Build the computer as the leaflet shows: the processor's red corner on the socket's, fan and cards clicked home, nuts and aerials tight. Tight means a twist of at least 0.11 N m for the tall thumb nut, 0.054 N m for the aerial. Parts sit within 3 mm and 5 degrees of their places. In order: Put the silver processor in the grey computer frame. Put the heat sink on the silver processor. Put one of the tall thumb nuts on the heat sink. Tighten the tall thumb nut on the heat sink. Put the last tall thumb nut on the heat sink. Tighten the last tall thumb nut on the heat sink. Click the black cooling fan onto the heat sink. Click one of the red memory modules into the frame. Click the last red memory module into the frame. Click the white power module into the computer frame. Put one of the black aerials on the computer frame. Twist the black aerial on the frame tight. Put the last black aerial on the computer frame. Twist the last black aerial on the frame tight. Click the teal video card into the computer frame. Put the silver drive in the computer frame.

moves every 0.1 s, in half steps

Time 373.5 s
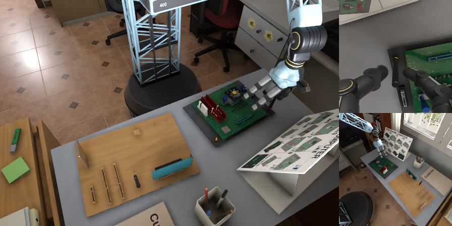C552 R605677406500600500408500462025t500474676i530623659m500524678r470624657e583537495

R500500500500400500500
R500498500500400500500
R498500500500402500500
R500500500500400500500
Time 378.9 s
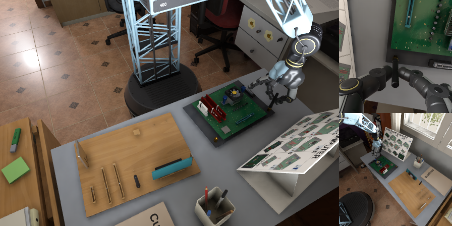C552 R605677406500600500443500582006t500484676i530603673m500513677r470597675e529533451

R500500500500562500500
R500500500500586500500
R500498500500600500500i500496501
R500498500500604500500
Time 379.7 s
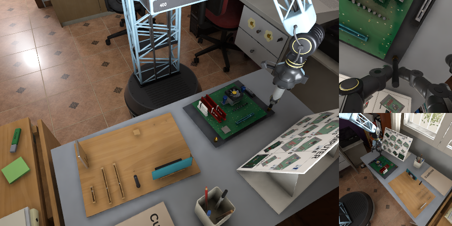C552 R605677406500600500564499577006t500484676i530595676m500513677r470595676e543528462

R500498502500602502500
R500498502500602502500
R500500502500602500500
R500500502500604500500
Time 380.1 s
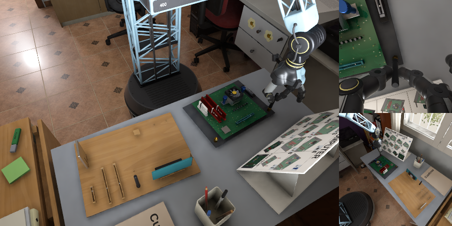C552 R605677406500600500599500514006t500484676i530595676m500513677r470595676e551527469

R500500500500604500500
R500500500500602502500
R500500502500602502500
R500500502500602500500
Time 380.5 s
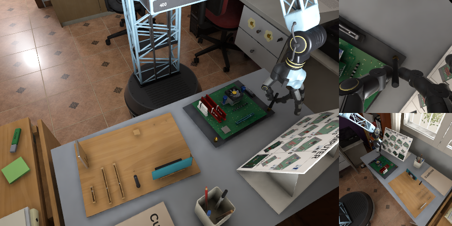C552 R605677406500600500583500444006t500484676i530595676m500513677r470595676e559527475

R500500502500604500500
R500500502500604500500e545510539
R500500502500604502500
R500500502500602502500
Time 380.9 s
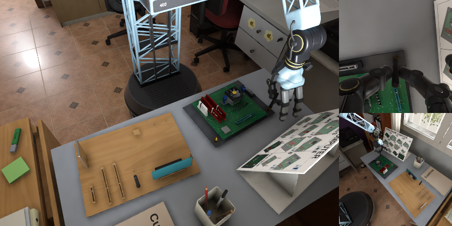C552 R605677406500600500523500403006t500484676i530595676m500514677r470595676e567529482

R500500502500602500500
R500500500500602500500
R502500500500604500500
R502500500500604502500
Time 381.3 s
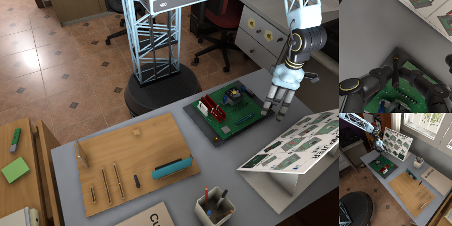C552 R605677406500600500452501412006t500484676i530595676m500514677r470595676e575532488

R502500500500602502500
R502500500500600500500e539524533
R500500500498598500500
R500500500498598500500
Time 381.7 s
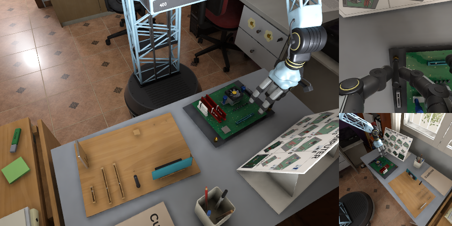C552 R605677406500600500406500466006t500485676i530595676m500514678r470595676e582537495

R500500500500598500500
R500500502500598500500
R500500502500598500500
R500500502500596500500e531532527
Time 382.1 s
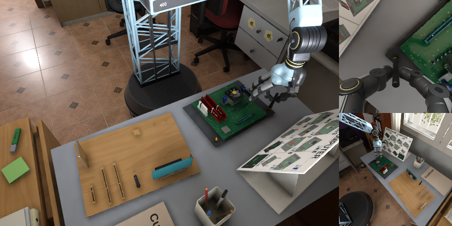C552 R605677406500600500406500535006t500485676i530595676m500514678r470595676e588542500

R500500502500588500500
R500500500500572500500
R500500500500554500500
R500500500500528500500
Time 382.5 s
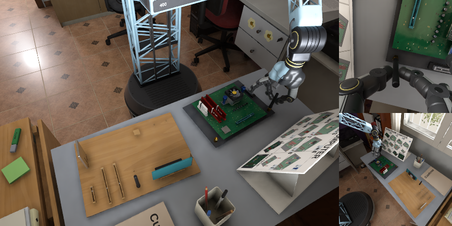C552 R605677406500600500437500578006t500485676i530595676m500514678r470595676e593547504

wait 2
R498500500500500500500t500512495i500500501m500482492
Rt500505498m500492497
Rt500499500i500499500m500500501
Ri500499500m500501500
Ri500500499
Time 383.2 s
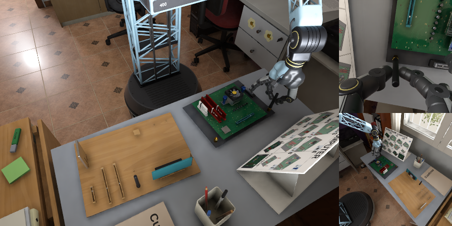C552 R605677406500600500440500580009t500483676i530594676m500516678r470595676e593547504

Rt500500499m500501499
Rt500498500i500503499m500502500r500502499
Rt500493500i500508497m500506500r500507497
R500500500t500490500i500518491m500507500r500516491
Rt500493500i500519489r500517490
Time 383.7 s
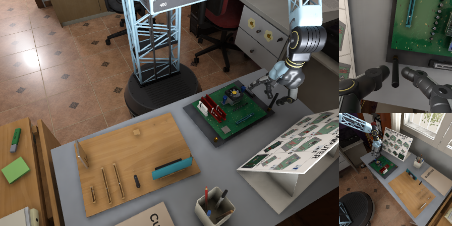C552 R605677406500600500440500580022t500476676i530608670m500522678r470605671e593547504

Rt500497500i500515489r500516490
Ri500510492r500512491
Ri500508493r500510492
R500500500500484500500i500506495r500507494
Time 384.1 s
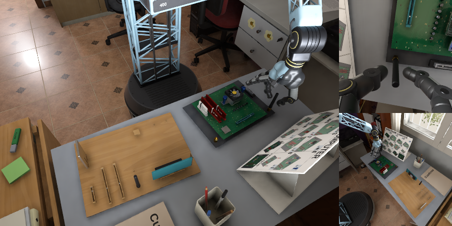C552 R605677406500600500439500580026t500474676i530622659m500523678r470621660e593547504

R500498500500462500500i500504497r500505496
R498498500500438500500
R498498500500418500500e480478482
R500500502500406500500
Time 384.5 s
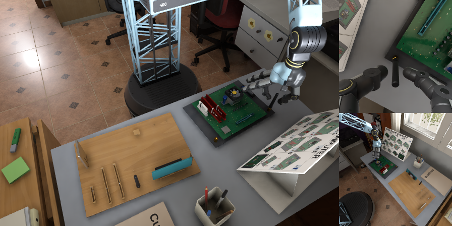C552 R605677406500600500410500543026t500474676i530625657m500523678r470625657e590544502

R500500500500404500500
R500498500500404500500
R498498498500404500500
R500500500500402500500e471478475
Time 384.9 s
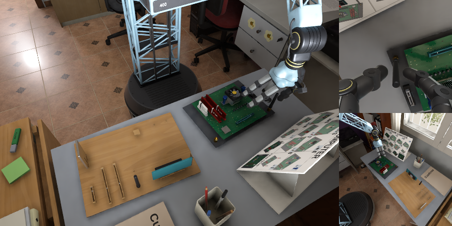C552 R605677406500600499403500475026t500474676i530625657m500523678r470625657e584538496

R500500500500402500500
R500500502502400500500
R500498500502400500500
R498498500500400500500
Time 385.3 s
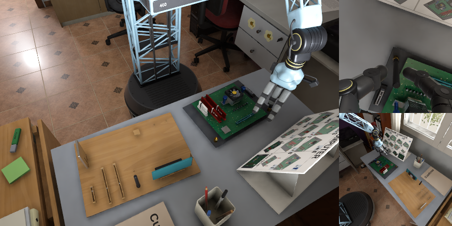C552 R605677406500600500443500418026t500474676i530625657m500523678r470625657e577534490

R500498500500400500500
R500498500500398500500e467482471
R498500498500396500500
R500500500500396500500
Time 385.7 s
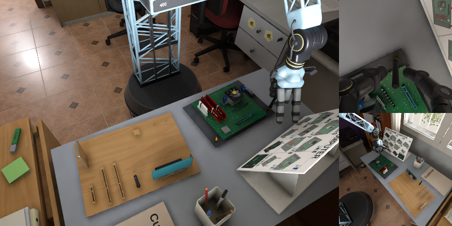C552 R605677406500600499513500401026t500474676i530625657m500523678r470625657e570530484

R498500500502396500500
R498500500502396500500
R498500500502396500500
R500498500500394498500e461492469
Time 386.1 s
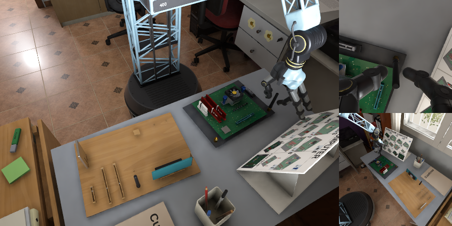C552 R605677406500600500577500437026t500474676i530625657m500523678r470625657e561528477

R500498500500392498500
R498500500500392500500
R498500500500392500500
R500500500500390500500
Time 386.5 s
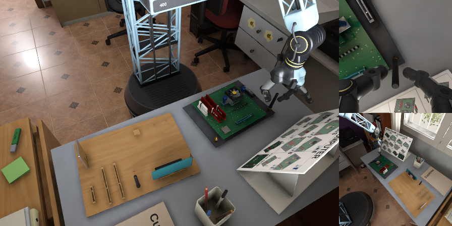C552 R605677406500600500600500509026t500474676i530625657m500523678r470625657e553526471

R500500500500390500500
R500500500500390500500
R500500498502392500500
R498500498502394500500e463510469
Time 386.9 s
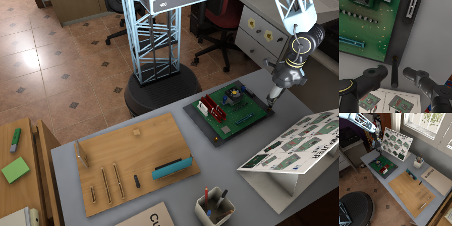C552 R605677406500600500571500571026t500474676i530625657m500523678r470625657e544527463

R498500500500396500500
R500500502500396500500
R500500500500396500500
R498500498500396500500
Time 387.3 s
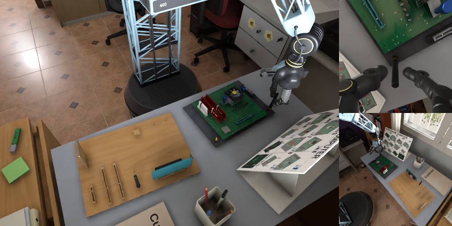C552 R605677406500600500494500600026t500474676i530625657m500523678r470625657e537530457

R498500500500398500500
R500500500500414500500
R500500500502436498500
R500500500502464500500
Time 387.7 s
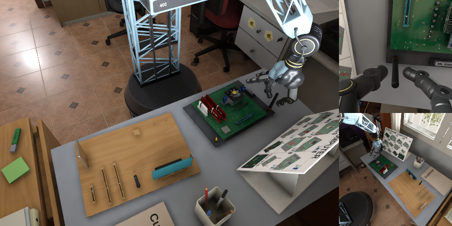C552 R605677406500600500442500581026t500474676i530625657m500523678r470625657e529533452

R500500500500486500500
hold
hold
Rt500502500m500499500
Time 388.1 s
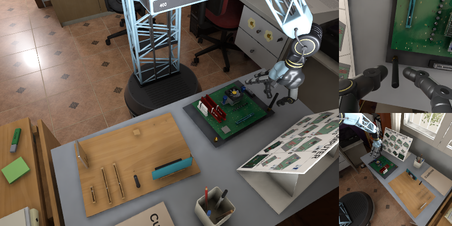C552 R605677406500600500440500580026t500474676i530625657m500523678r470625657e529533451

Rt500505500m500496500
Rt500505500
Rt500505500m500496500
Rt500505500m500496500
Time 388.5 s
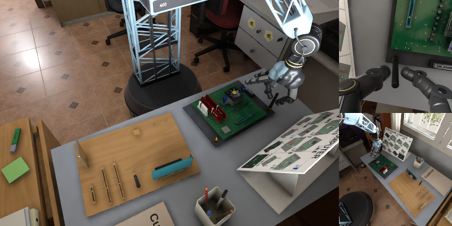C552 R605677406500600500440500580016t500479676i530625657m500519678r470625657e529533451

Rt500505500m500496500
Rt500505500m500496500
Rt500505500m500496500
Rt500500499m500495500
Rt500503499m500496499r500499501
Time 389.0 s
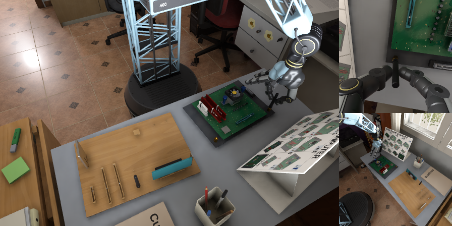C552 R605677406500600500440500580009t500483676i530625657m500515678r470625657e529533451

Rt500508496i500497503m500489495r500495505
Rt500514495i500493506m500483492r500493506
Rt500514494i500491508m500482491r500493506
Rt500514494i500492506m500482491r500492506
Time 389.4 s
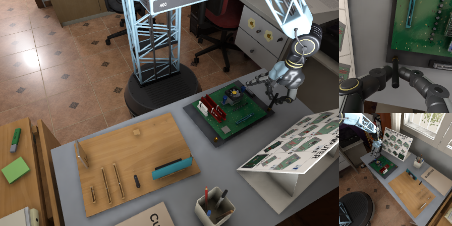C552 R605677406500600500440500580006t500484676i530617663m500514677r470618663e529533451

Ri500491506r500492506
Ri500494504r500492506
Ri500499501r500492505
Rr500492505
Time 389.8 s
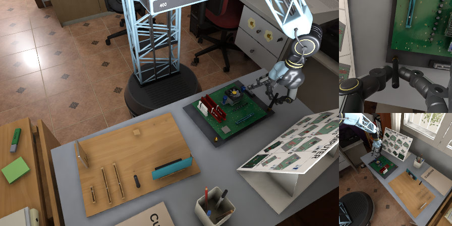C552 R605677406500600500440500580006t500484676i530606672m500514677r470607670e529533451

hold
Ri500501499r500494503
hold
R498498500500502500500
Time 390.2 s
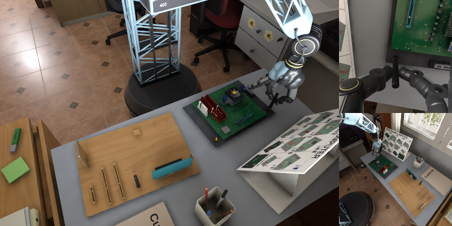C552 R605677406500600500440500580006t500484676i530604673m500514677r470600674e529533451

R498498502500520500500r500496502
R500498502500542500500
R500498502500568500500
R498498500500590500500m500482492r500497501
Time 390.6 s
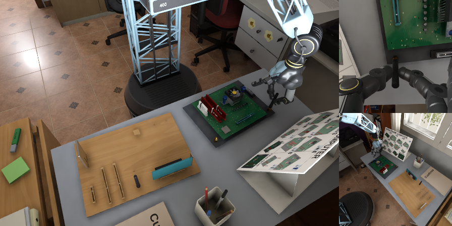C552 R605677406500600500471500596006t500484676i530603673m500513677r470597676e532532453

R498500500500602500500
R498500500500606500500
R500498500500608500500
R502498500500608500500
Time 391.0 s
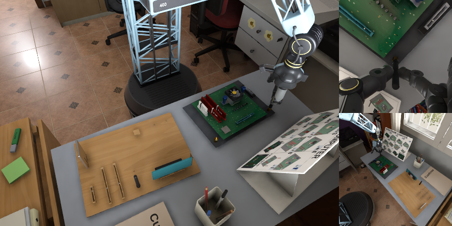C552 R604677406500600500545500589005t500484675i530603673m500514677r470595676e539529459

R502498500500608500500e549488539
R502498500500608500500
R502498498498608502500
R502500498498608502500
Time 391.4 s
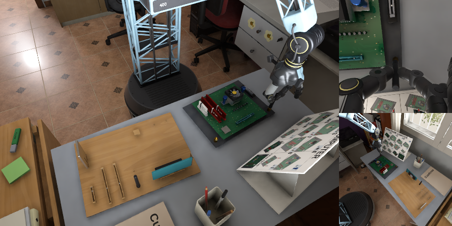C552 R604677407500600500594500533005t500485675i530603674m500513677r470595676e548527467

R502500496500608500500
R502498494500608500500
R500498492498608500500
R500500492498608502500
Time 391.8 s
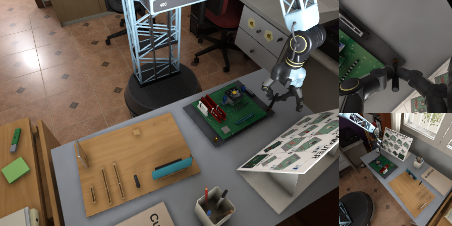C552 R605677408500600501591500459002t500486675i530603674m500512677r470595676e556527473

R498500490498610500500
R494500488498610500500
R490498488498608502500
R486498490500608502500e543514535
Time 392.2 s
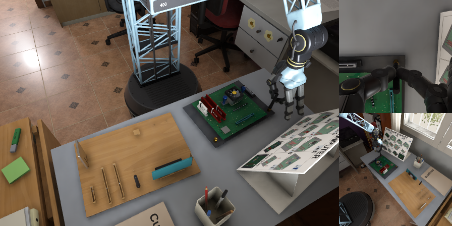C552 R607677407500600500537500407000t500490674i530603674m500510676r470595676e565528480

R484498492500608502500
R484498494500606502500t500507497r500499500
R484498496500604502500m500485493
R484498500500602502500t500507498m500484493
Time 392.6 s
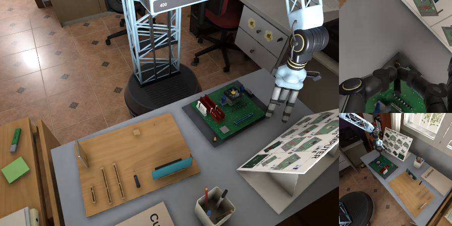C552 R607677406501600500472500404000t500492673i530603674m500509676r470594676e573532487

R484498502500602502500
R486500504500604502500
R488500504500602502500t500508497m500485493e539524535
R488500506502600502500
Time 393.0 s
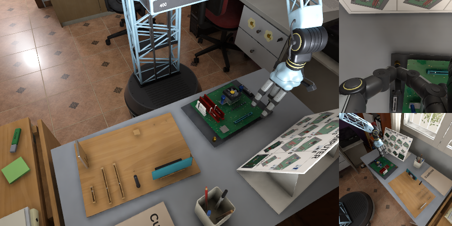C552 R606677405501600499411500454000t500492674i530603674m500507676r470594676e580536493

R490500506502598502500t500509497m500485493
R494500508502598502500
R496502508500598502500t500510496
R498502510500596500500m500484492e535530533
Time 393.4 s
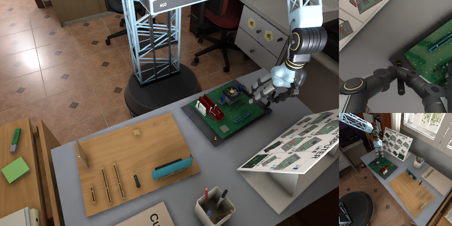C552 R605677405500600500401500514000t500492674i530603674m500507677r470594676e586541498

R500502510500594500500
R502502510502580500500
R506502512502564500500
R508502512502546500500
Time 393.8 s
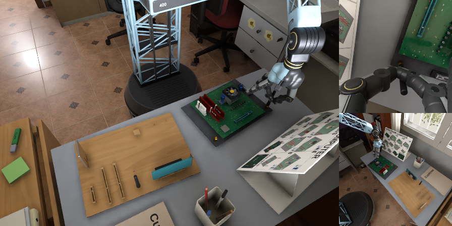C552 R603677405500600499427501569000t500492674i530603674m500507677r470594676e591545502

R510504514502530500500
R510504512502518500500
R510504510500514500500
R510504510500510500500
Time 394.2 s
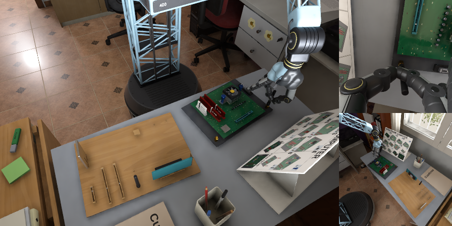C552 R603677405500600499438501578000t500492674i530603674m500507677r470594676e592547503

R510504510502508500500
R512504510502506500500
hold
hold
R506504506
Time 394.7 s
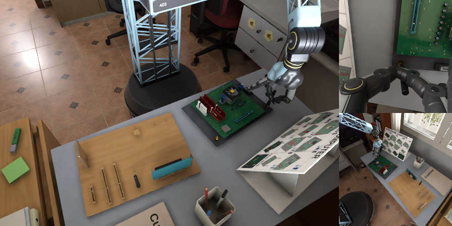C552 R603677405500600500440500580000t500492674i530603674m500507677r470594676e592547503

R502502502
R500502500
R498504498
hold
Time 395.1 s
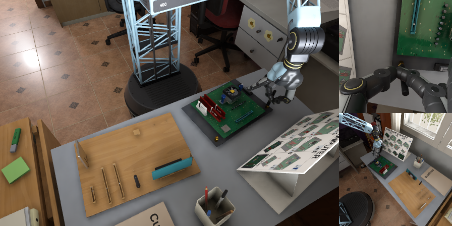C552 R603677405500600500440500580000t500492674i530603674m500507677r470594676e592547503

R498502500
R498502500
hold
hold
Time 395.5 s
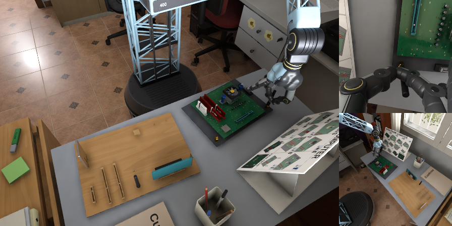C552 R603677404500600500440500580000t500492674i530603674m500507677r470594676e592547502

hold
R502500502t500506497i500504498m500487493r500503499
Rt500493500i500513491m500502498r500515493
Rt500478502i500518486m500519501r500521488
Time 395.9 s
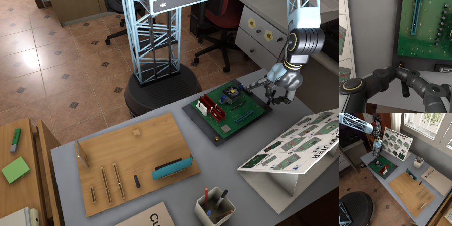C552 R603677404500600500440500580000t500491674i530607671m500508676r470599674e592547502

Ri500513490m500525502r500523485
Rt500480501i500510492m500524502r500516489
Ri500507494m500515501r500510492
Rt500493500m500504500
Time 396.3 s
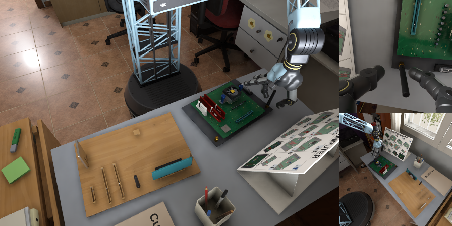C552 R603677405500600500440500580043t500468676i530624658m500534678r470623659e592547502

Ri500501499m500499500r500502498
Ri500503497
Rr500503497
Ri500503497
Ri500503497
hold
R500500504500492500500
R500500510500476500500
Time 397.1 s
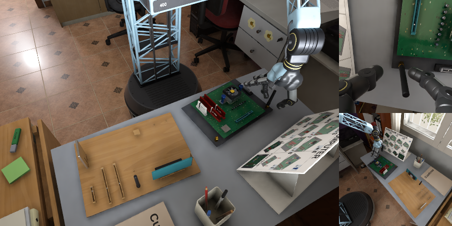C552 R603677405500600500439500579044t500466676i530622659m500533678r470622659e592547502

R500498516500456500500e494484506
R500498518500438500500
R502498518500426500500
R502498516500422500500
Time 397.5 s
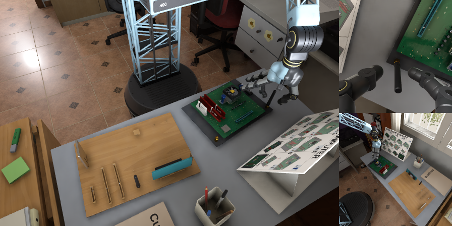C552 R603677408500600500413500548044t500466676i530622659m500533678r470622659e590543503

R500498512500422500500
R498498506500422500500
R498498502500422500500e480480482
R500498500500424500500
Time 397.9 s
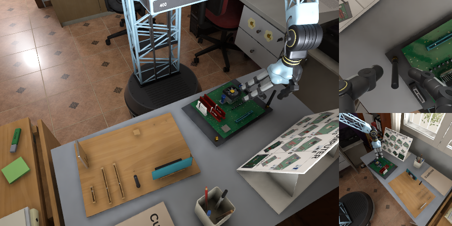C552 R603677410500600500400500494044t500466676i530622659m500533678r470622659e585537499

R502500502500432500500
R502500498500446500500
R498498498500466500500
R500500500500484500500
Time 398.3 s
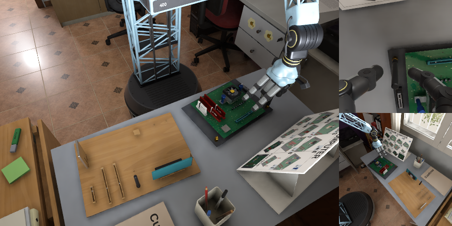C552 R604677410500600500409500458044t500466676i530622659m500533678r470622659e581534496

hold
hold
hold
hold
R500500502t500503500i500502498m500497500r500502498
